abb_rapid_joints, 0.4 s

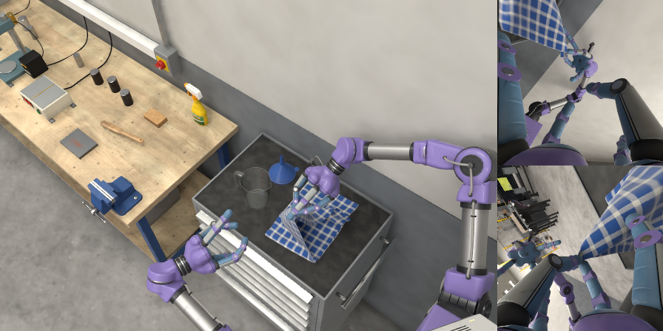R joints -24 136 97 -2 62 -51, 608 -309 247, 26 73 -63, -95 7 -31, 0, tips 0 -10 179, 116 0 177, 1 9 181, -115 0 177. L joints 69 -8 36 -137 133 -33, 687 -85 328, -37 -93 0, 93 -37 -1, 40, tips 0 30 179, 144 0 159, 0 -29 179, -144 0 159. Camera 166 390 1640, 40 -43 -81, -80 -60 -7
T_ROB_R: MoveAbsJ [-23.9,135.7,97.4,-2.3,62.2,-50.8], vmax, fine, tool0;
T_ROB_R: g_MoveTo 0.0;
T_ROB_R: Set_thumb [0.0,-9.6,178.5];
T_ROB_R: Set_index [115.6,0.0,176.7];
T_ROB_R: Set_middle [1.1,8.7,180.8];
T_ROB_R: Set_ring [-115.2,0.0,177.0];
T_ROB_L: MoveAbsJ [69.0,-7.7,35.9,-137.2,132.6,-32.7], vmax, fine, tool0;
T_ROB_L: g_MoveTo 39.8;
T_ROB_L: Set_thumb [0.0,30.0,179.1];
T_ROB_L: Set_index [144.0,0.0,159.5];
T_ROB_L: Set_middle [0.0,-29.4,179.0];
T_ROB_L: Set_ring [-144.0,0.0,159.4];

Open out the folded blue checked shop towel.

T_ROB_R: MoveAbsJ [-23.8,133.7,101.8,13.0,54.9,-46.9], vmax, fine, tool0;
T_ROB_R: Set_thumb [0.0,2.9,171.1];
T_ROB_R: Set_index [115.9,0.0,176.7];
T_ROB_R: Set_middle [-0.3,-13.7,166.9];
T_ROB_L: MoveAbsJ [69.0,-7.7,36.0,-137.2,132.6,-32.7], vmax, fine, tool0;
T_ROB_L: Set_thumb [0.0,30.4,178.7];
T_ROB_L: Set_index [147.4,0.0,156.2];
T_ROB_L: Set_middle [0.0,-29.6,179.2];
T_ROB_L: Set_ring [-147.4,0.0,156.2];
